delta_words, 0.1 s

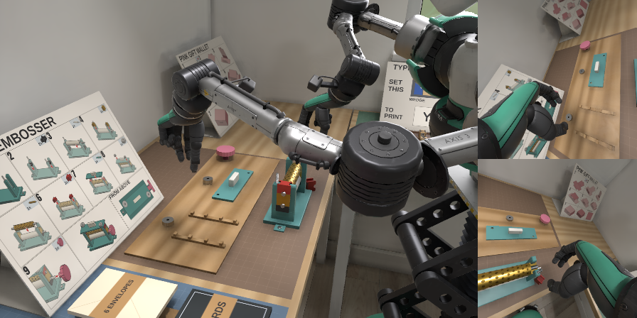R 185 409 998, -4 100 -2, -48 0 88, 33, tips 15 23 124, 24 71 125, 6 71 125, -10 41 66, -22 39 59. L -98 380 815, 0 100 0, 41 0 -91, 40, tips 15 -19 124, 23 -74 125, 6 -74 125, -10 -40 66, -21 -39 60. Base. Camera 1295, 0 42 91, 100 -1 0

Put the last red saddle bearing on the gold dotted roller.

R right 6 down 34 away 10 cw 10 tipright 1 open 1t500500500i500500500m500500500r500500499l500500500 L right 0 close 1t500499500i500500500m500501500r500500499l500500500 B500500500
